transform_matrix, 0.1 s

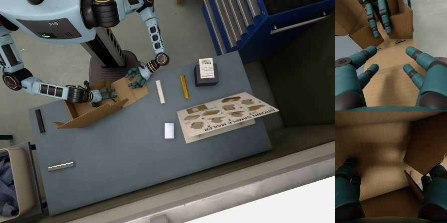R 351 122 36, -11 29 -95, -35 88 31, 112, tips 19 -65 131, 19 66 131, -19 66 131, -19 -66 131. L 262 273 60, 44 -84 -33, -88 -34 -33, 47, tips 18 32 131, 19 -31 131, -19 -31 131, -19 31 131. Base. Camera 570 475 1110, -13 0 -99, 2 100 0
right matrix: -0.929 -0.353 -0.112 0.351 -0.370 0.882 0.292 0.122 -0.004 0.313 -0.950 0.036; gripper: 0.112; thumb: 0.019 -0.065 0.131; index: 0.019 0.066 0.131; middle: -0.019 0.066 0.131; ring: -0.019 -0.066 0.131
left matrix: -0.169 -0.880 0.443 0.262 -0.434 -0.337 -0.835 0.273 0.885 -0.334 -0.325 0.060; gripper: 0.047; thumb: 0.018 0.032 0.131; index: 0.019 -0.031 0.131; middle: -0.019 -0.031 0.131; ring: -0.019 0.031 0.131
base: 0.000 0.000 0.000

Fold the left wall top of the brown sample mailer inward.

right matrix: -0.929 -0.351 -0.118 0.351 -0.371 0.879 0.301 0.122 -0.002 0.323 -0.946 0.034; thumb: 0.019 -0.064 0.132; middle: -0.019 0.065 0.131; ring: -0.019 -0.066 0.132
left matrix: -0.342 -0.822 0.455 0.239 -0.484 -0.261 -0.835 0.294 0.806 -0.506 -0.308 0.062; gripper: 0.039; thumb: 0.018 0.027 0.131; index: 0.019 -0.026 0.131; middle: -0.019 -0.026 0.131; ring: -0.019 0.026 0.131
